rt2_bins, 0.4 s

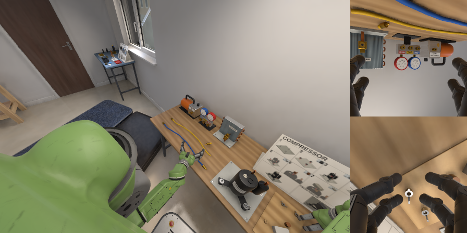R 543 -437 48, -1 1 -100, -72 69 1, 32, tips 18 -16 147, 18 32 147, -18 24 147, -18 -17 147. L 503 214 123, 93 17 -31, -18 98 -1, 126, tips 18 71 147, 18 -71 147, -18 -71 147, -18 71 146. Base. Camera 98 49 825, 57 44 -69, 61 -79 0

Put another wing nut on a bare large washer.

0 127 128 127 128 127 129 218 128 131 127 128 123 127 128 123 126 128 133 126 128 128 128 128 128 128 1 128 128 128 128 128 128 128 128 128 128 128 128 128 128 128
